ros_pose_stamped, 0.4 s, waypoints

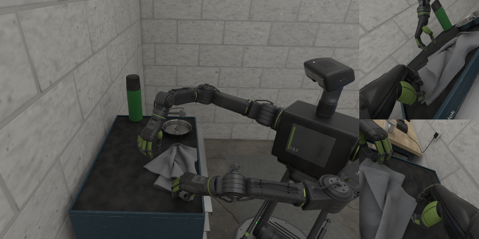R 550 -452 62, 0 2 -100, 98 21 0, 30, tips 15 24 124, 21 69 126, 4 69 125, -13 70 122, -27 72 109. L 596 -231 25, 11 -40 -91, -28 87 -41, 13, tips 15 -33 124, 21 -61 125, 4 -61 125, -13 -62 122, -27 -63 109. Camera 1040 188 673, -61 -62 -49, -72 70 2
right_pose: {position: {x: 0.5505, y: -0.4521, z: 0.0622}, orientation: {x: -0.630, y: -0.777, z: -0.007, w: 0.006}}
right_gripper: {position: 0.0304}
right_thumb: {thumb_x: 0.0152, thumb_y: 0.0238, thumb_z: 0.1244}
right_index: {index_x: 0.0212, index_y: 0.0695, index_z: 0.1257}
right_middle: {middle_x: 0.0038, middle_y: 0.0690, middle_z: 0.1249}
right_ring: {ring_x: -0.0126, ring_y: 0.0699, ring_z: 0.1217}
right_little: {little_x: -0.0275, little_y: 0.0717, little_z: 0.1093}
left_pose: {position: {x: 0.5959, y: -0.2314, z: 0.0249}, orientation: {x: -0.151, y: 0.966, z: -0.209, w: 0.026}}
left_gripper: {position: 0.0132}
left_thumb: {thumb_x: 0.0151, thumb_y: -0.0326, thumb_z: 0.1245}
left_index: {index_x: 0.0208, index_y: -0.0607, index_z: 0.1253}
left_middle: {middle_x: 0.0041, middle_y: -0.0609, middle_z: 0.1253}
left_ring: {ring_x: -0.0129, ring_y: -0.0618, ring_z: 0.1217}
left_little: {little_x: -0.0273, little_y: -0.0630, little_z: 0.1088}

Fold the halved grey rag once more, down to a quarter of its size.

right_pose: {position: {x: 0.5633, y: -0.4505, z: 0.0554}, orientation: {x: -0.660, y: -0.751, z: 0.003, w: 0.006}}
right_gripper: {position: 0.0302}
right_thumb: {thumb_x: 0.0150, thumb_y: 0.0237, thumb_z: 0.1242}
right_index: {index_x: 0.0211, index_y: 0.0694, index_z: 0.1257}
right_middle: {middle_x: 0.0038, middle_y: 0.0689, middle_z: 0.1249}
right_ring: {ring_x: -0.0121, ring_y: 0.0702, ring_z: 0.1220}
right_little: {little_x: -0.0275, little_y: 0.0712, little_z: 0.1091}
left_pose: {position: {x: 0.5959, y: -0.2316, z: 0.0240}, orientation: {x: -0.151, y: 0.966, z: -0.209, w: 0.026}}
left_gripper: {position: 0.0165}
left_thumb: {thumb_x: 0.0142, thumb_y: -0.0288, thumb_z: 0.1247}
left_index: {index_x: 0.0208, index_y: -0.0613, index_z: 0.1252}
left_middle: {middle_x: 0.0041, middle_y: -0.0611, middle_z: 0.1254}
left_ring: {ring_x: -0.0129, ring_y: -0.0618, ring_z: 0.1216}
left_little: {little_x: -0.0272, little_y: -0.0631, little_z: 0.1088}
